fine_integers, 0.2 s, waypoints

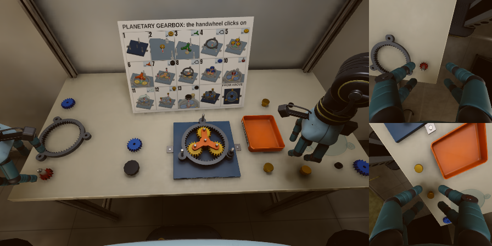R 328 -308 119, -4 -8 -100, 91 -42 0, 29, tips 18 -23 131, 19 23 131, -19 23 131, -19 -22 131. L 291 366 134, 0 0 -100, -99 -17 0, 57, tips 18 36 131, 19 -37 131, -19 -36 131, -19 36 131. Base. Head -1 56. Camera 123 -1 539, 56 -1 -83, -2 -100 0
32849,-30773,11947,26092,16607,-1171,2929,1829,-2275,13129,1857,2274,13146,-1857,2252,13081,-1857,-2226,13117,29095,36615,13449,23987,-20251,11,5675,1831,3644,13135,1857,-3651,13141,-1857,-3586,13121,-1857,3596,13114,0,0,0,-223,9697

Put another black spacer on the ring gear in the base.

31684,-37402,11408,29605,9888,-773,2927,1828,-2256,13125,1857,2368,13148,-1857,2263,13075,-1857,-2178,13135,29095,36599,13458,23989,-20254,3,5638,1831,3631,13133,1857,-3622,13139,-1857,-3538,13157,-1857,3549,13157,5,10,-4,-217,9695
